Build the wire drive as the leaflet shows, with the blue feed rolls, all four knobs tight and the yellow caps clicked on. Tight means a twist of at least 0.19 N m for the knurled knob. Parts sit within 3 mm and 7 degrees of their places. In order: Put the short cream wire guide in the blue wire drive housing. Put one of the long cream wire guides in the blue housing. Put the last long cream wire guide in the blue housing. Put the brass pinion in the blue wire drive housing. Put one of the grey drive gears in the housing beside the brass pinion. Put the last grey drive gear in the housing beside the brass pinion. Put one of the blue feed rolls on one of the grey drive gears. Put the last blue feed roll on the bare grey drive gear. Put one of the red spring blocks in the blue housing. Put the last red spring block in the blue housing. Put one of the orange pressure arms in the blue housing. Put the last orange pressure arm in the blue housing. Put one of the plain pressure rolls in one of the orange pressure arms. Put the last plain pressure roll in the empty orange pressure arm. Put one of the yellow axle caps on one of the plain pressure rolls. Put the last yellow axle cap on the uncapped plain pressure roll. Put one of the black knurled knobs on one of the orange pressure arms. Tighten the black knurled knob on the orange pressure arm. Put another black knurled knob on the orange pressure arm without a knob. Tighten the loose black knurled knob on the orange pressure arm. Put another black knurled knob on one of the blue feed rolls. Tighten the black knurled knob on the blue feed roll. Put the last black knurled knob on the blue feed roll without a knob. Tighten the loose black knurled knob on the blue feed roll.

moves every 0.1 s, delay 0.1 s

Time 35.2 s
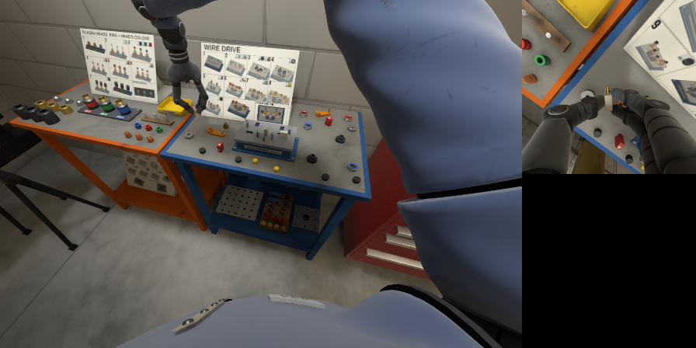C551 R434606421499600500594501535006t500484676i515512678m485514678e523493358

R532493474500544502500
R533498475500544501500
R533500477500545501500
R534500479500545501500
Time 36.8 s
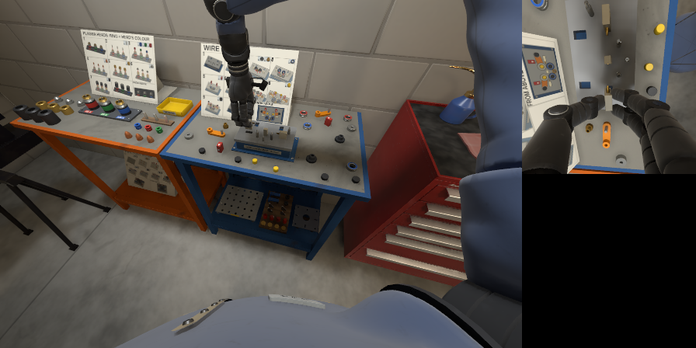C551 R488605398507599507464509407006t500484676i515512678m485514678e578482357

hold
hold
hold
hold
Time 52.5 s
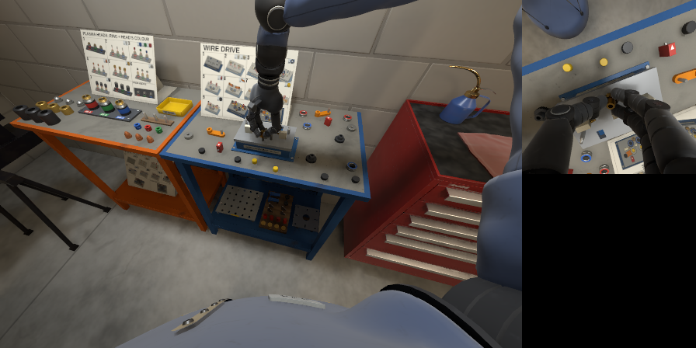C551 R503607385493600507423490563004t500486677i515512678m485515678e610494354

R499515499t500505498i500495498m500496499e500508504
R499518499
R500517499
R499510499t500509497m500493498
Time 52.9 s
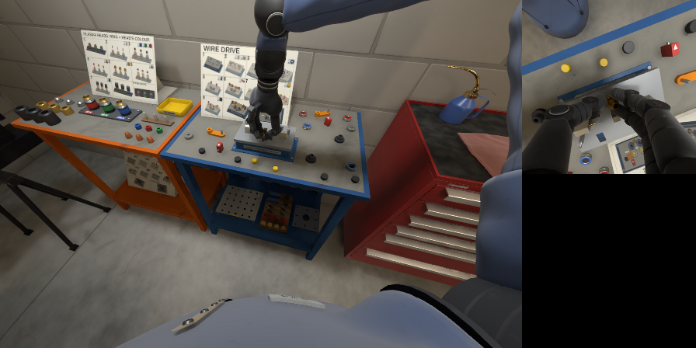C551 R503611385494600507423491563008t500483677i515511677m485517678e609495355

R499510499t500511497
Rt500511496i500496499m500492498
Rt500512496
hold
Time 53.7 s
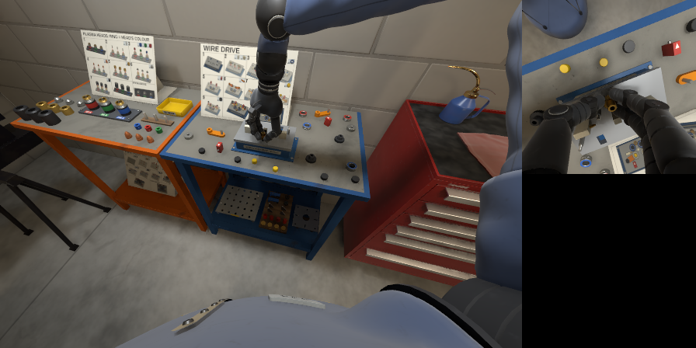C551 R503611385493599507423490563008t500482678i515509677m485516678e610496355

R499491499
R499489499
R499490499
R499496498
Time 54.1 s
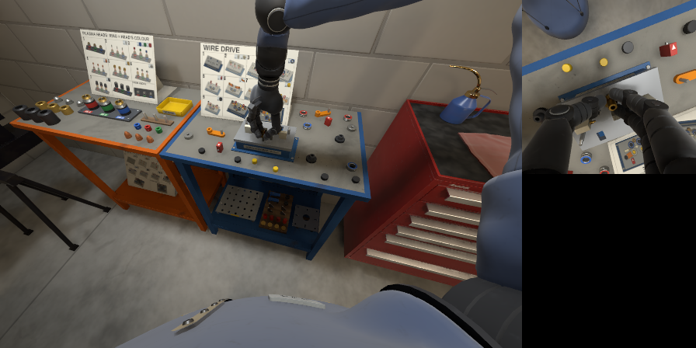C551 R503608385493600507423491563006t500484677i515509677m485517679e610494353

R499501498
R499502499
Rt500510496m500489496
hold
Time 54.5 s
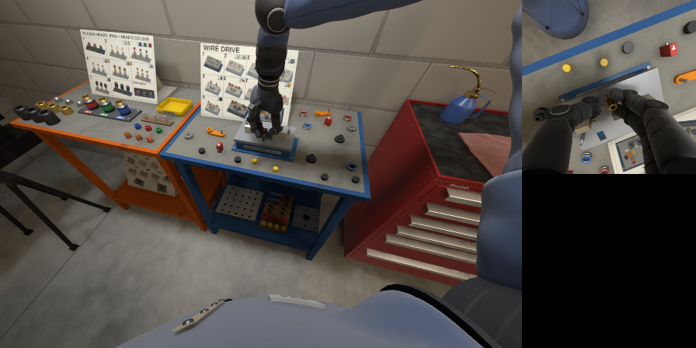C551 R503608385493600507423491563006t500484677i515509677m485517679e610495353

hold
R499495498
R499491498e502495497
R499487498e502493495
R499485498e502493495
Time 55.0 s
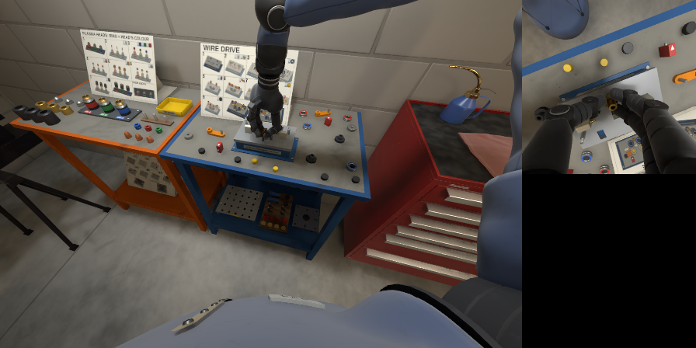C551 R503607384493600507423491563006t500484677i515509677m485517679e610493353

R499488499
R499491500
hold
hold
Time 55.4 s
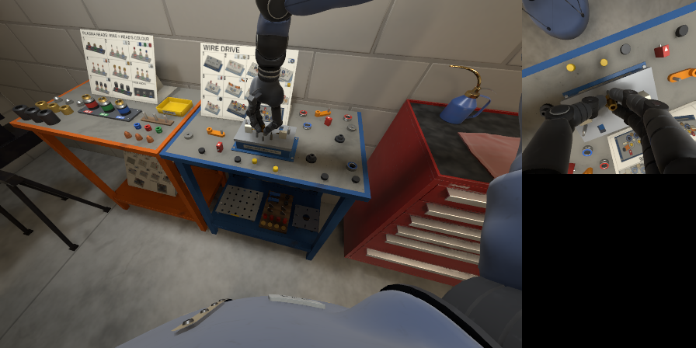C551 R503602384493600507423491563006t500484677i515509677m485517679e610490351

hold
R493499501
R485499505
R470499513501500500500i500494497
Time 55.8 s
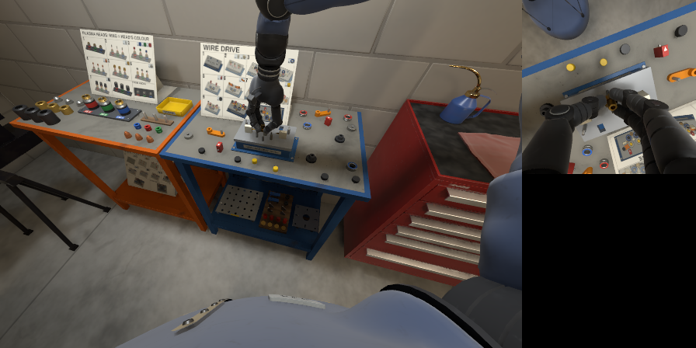C551 R502602385493600507423491563006t500484677i515509677m485517679e609490351

R456498522e461501516
R448500531501500501500e451502518
R447504537502500501500e449507518
R451515542e450516519
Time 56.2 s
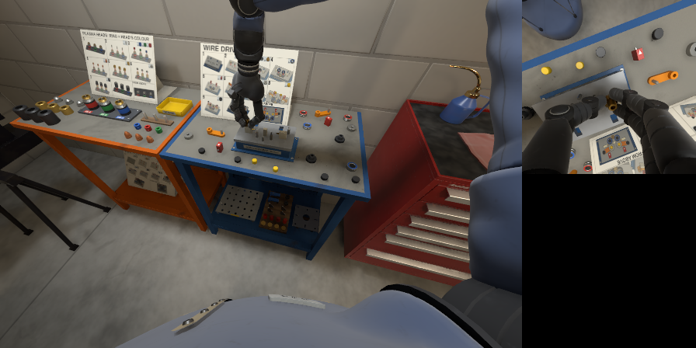C551 R486602394493600507423490563006t500484677i515509677m485517679e593490358

R456526546502500501500e451525520
R464536546502500501500e456529519
R470539543e462531516
R479534533503500501500e473529513
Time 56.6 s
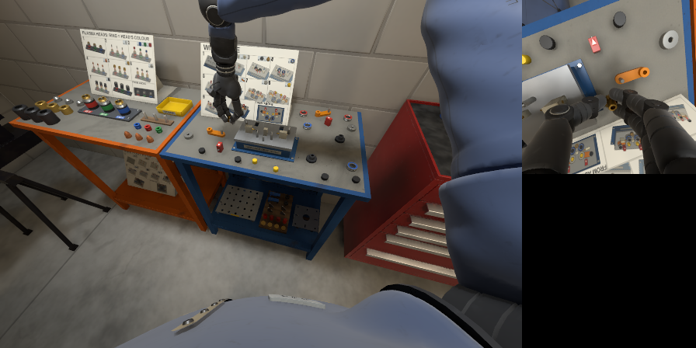C551 R468612413493599508423489563006t500484677i515509677m485517679e571498365

R487528523e484524509
R495522512e492519507
R499518504e498515505
R500512500e501510503
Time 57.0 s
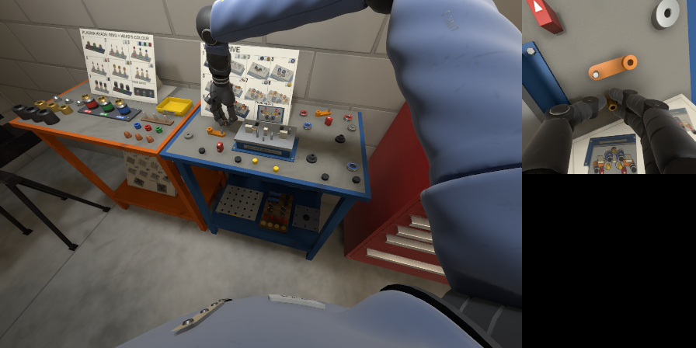C551 R461624423492599509423488563006t500484677i515509677m485517679e562507369

R501507499
R500506500t500511496i500495498m500490496
R500507500
hold
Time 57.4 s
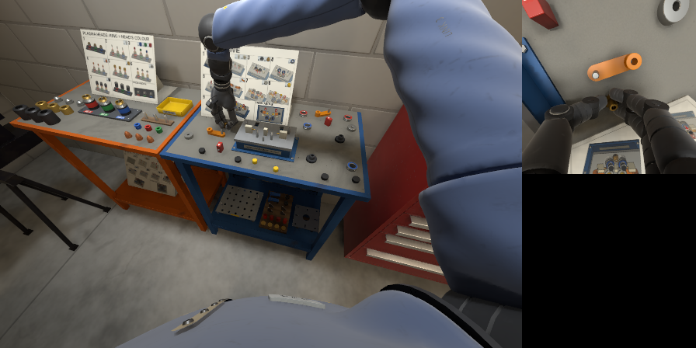C551 R461628424492599510423487563006t500486676i515510677m485518679e562509370

hold
Rt500507498i500496499m500491498
Rt500502499i500499499m500497499
Rt500499500i500501500m500501500
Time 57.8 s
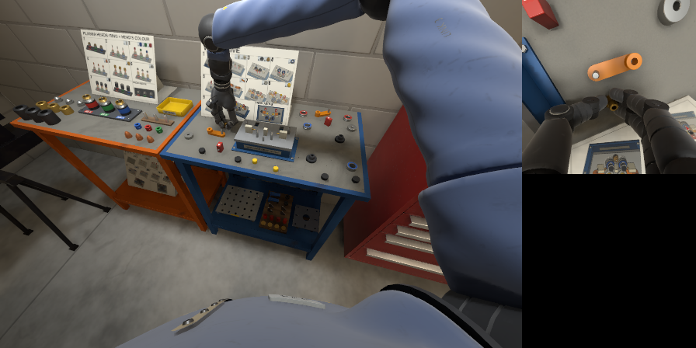C551 R461628425492599509423488563005t500486676i515510677m485519679e562509371

Rt500498500i500502500m500502500
Rt500496501i500503500m500503500
Rt500495501i500504500m500504500
Rt500493501i500509500m500502499
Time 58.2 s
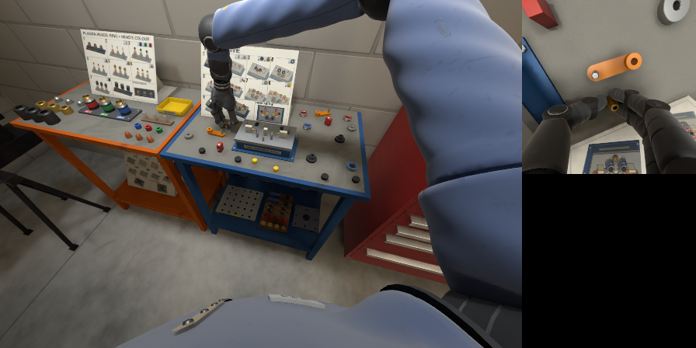C551 R461628425492599510423488563009t500485675i515512678m485522680e562510370

Rt500491502i500510500
Rt500490503i500509500m500499498
Rt500490504i500502501m500498499
Rt500489505m500497500
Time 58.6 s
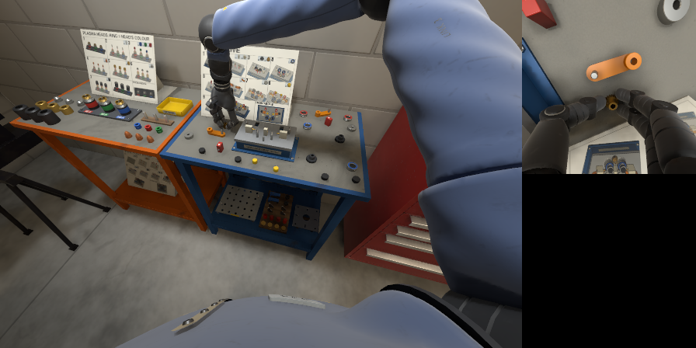C551 R461628425492599510423488563016t500483674i515521677m485523678e562510370

Rt500488505
Rt500487505i500498500
R501504499t500482505i500503500m500503500
R501501499500500500500t500480505
R501496498499499499500t500479505
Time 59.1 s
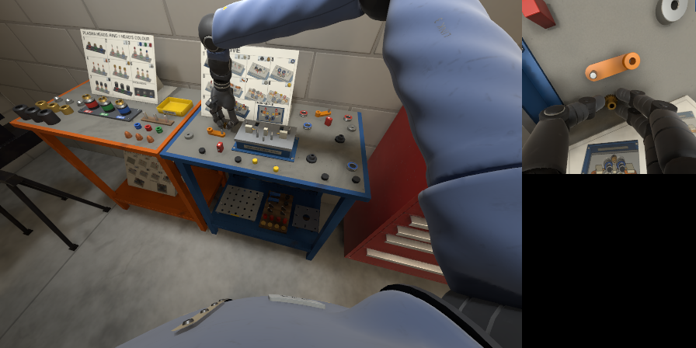C551 R461628425492599510423487563016t500482675i515521678m485521678e562510370

R501487499497497497500t500481504
R499479500496497496500
R498476500497498497500t500504499
R498481499498498498500t500511498e489491497
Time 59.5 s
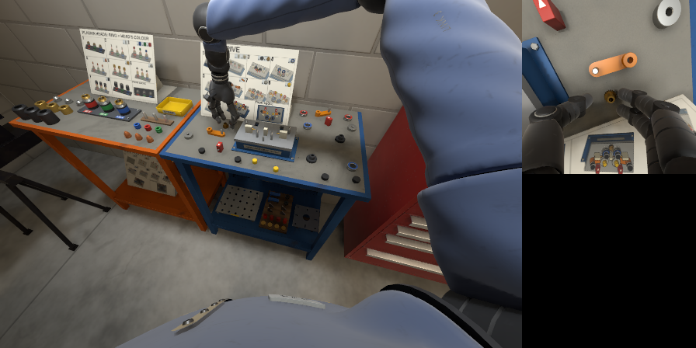C551 R461622425495600505421493561041t500460679i515524678m485524678e558507369

R499490499t500512498e492494498
R499496499t500508498
hold
hold
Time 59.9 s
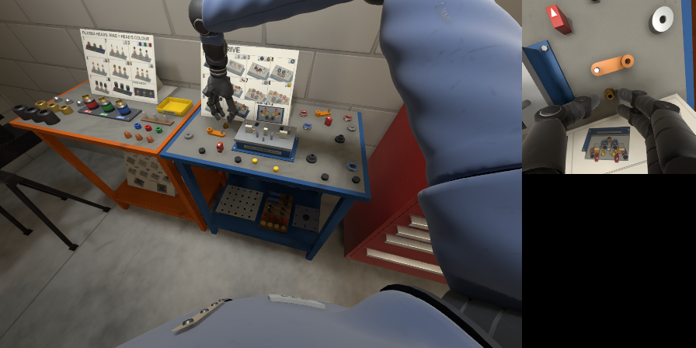C551 R461619425496600504420495560028t500473677i515524678m485524678e556503368

R499505499
R499511499
R499516500
R499517500500500500500
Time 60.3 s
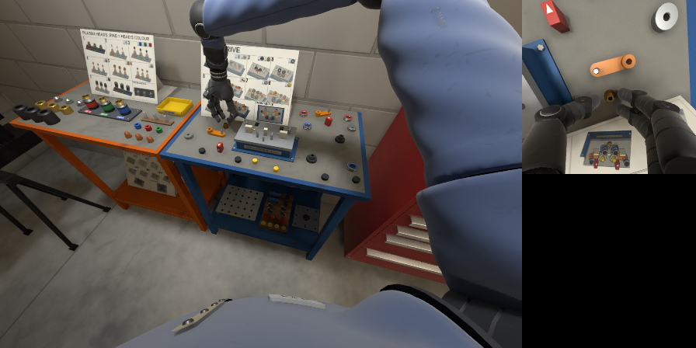C551 R461622425496600503420495560028t500474677i515524678m485524678e556505368

R499513500
R500508500
R500503499
R500502498
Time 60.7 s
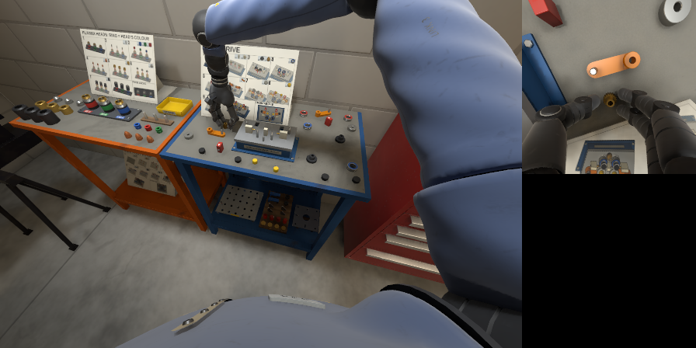C551 R461627425496600503420495560028t500474677i515524678m485524678e556509370

R499500499
hold
Rt500504500i500495500m500495500
Rt500505500i500494500m500494500
Rt500505500
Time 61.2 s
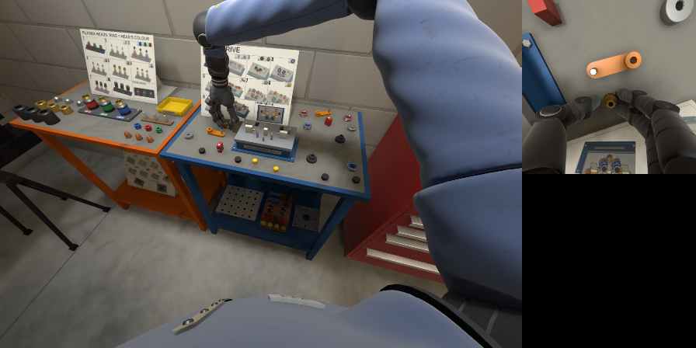C551 R461628425496600503420495560026t500475677i515523678m485523678e556509370

Rt500505500i500494500m500494500
Rt500505500i500494500m500494500
Rt500505500i500494500m500494500
Rt500501500i500494500m500499500
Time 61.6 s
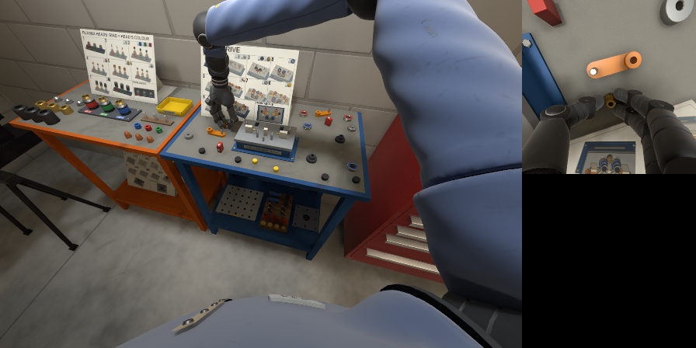C551 R461628425496600503420495560013t500481677i515516679m485516679e556509370

Rt500501499i500498499m500498499
Rt500505498i500497498m500495498
Rt500506498
hold
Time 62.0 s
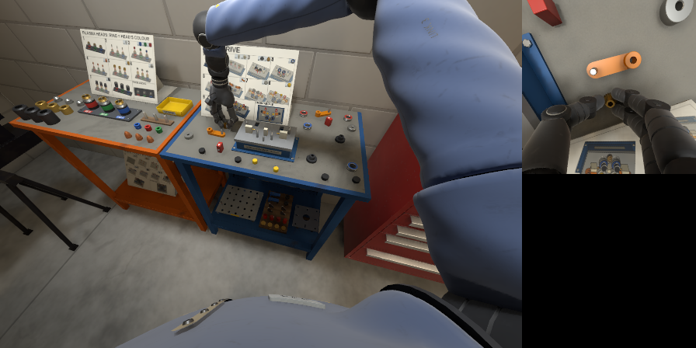C551 R461628425496600503420495560009t500482676i515512678m485514678e556509370

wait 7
R499497499
R500494499
R499489499
R499483499t500503499i500497499m500496499e496491497
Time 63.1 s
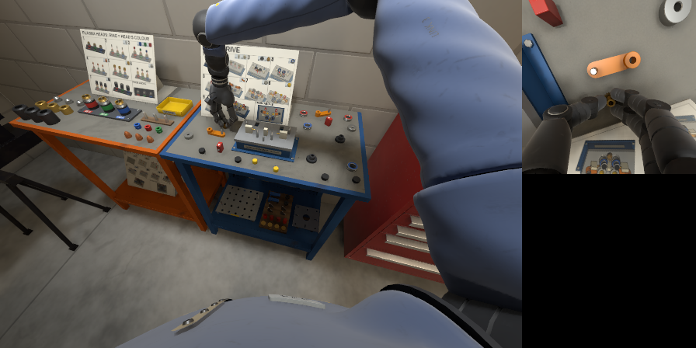C551 R461627425496600503420495560005t500484676i515512677m485513678e556509370

R498477499t500504499i500496499
R498474498t500505498m500495498
R499478499t500506498i500495499m500495498
R499485499t500507497i500494498m500494497
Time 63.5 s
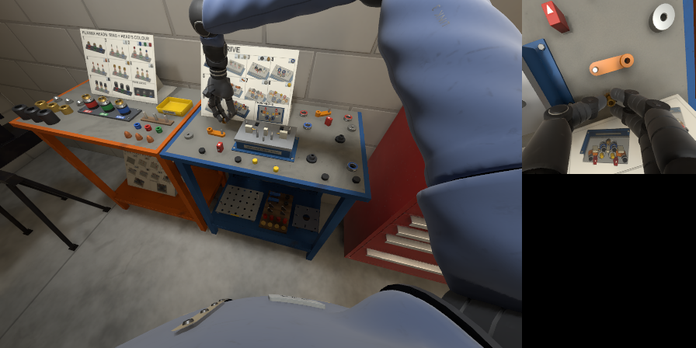C551 R461618425496600504420495560004t500485676i515511677m485512678e556503368

R498493499
Rm500493498
Rt500504499i500496499m500495499
hold
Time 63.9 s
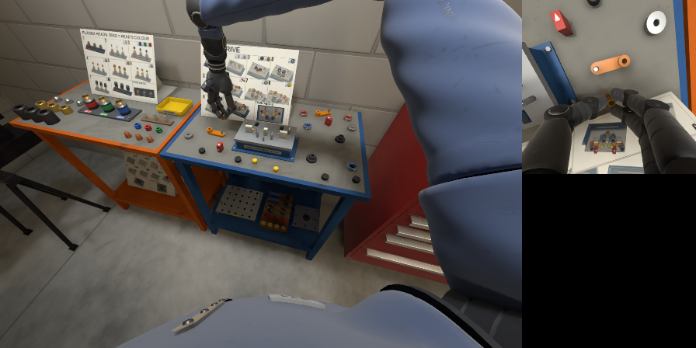C551 R461615425496600503420495560003t500486675i515511678m485512678e556501367

R501498498i500496498
R504494495
R509489490
R518481480500501500500
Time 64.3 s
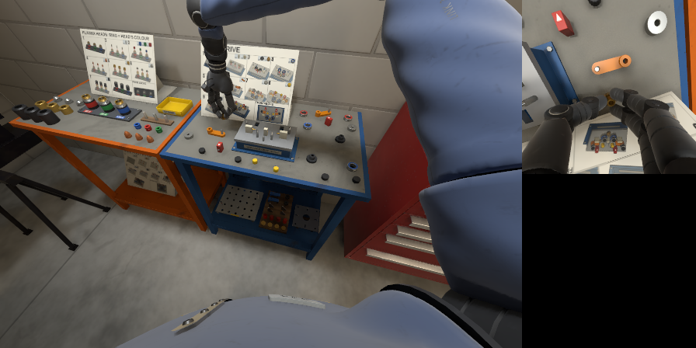C551 R462614425496600503420495560003t500485676i515510678m485512678e557501367

R526474472500501501500e537482491
R534471465501501501500
R539472461501501501500t500506498i500495498m500495498
R542482459m500494497
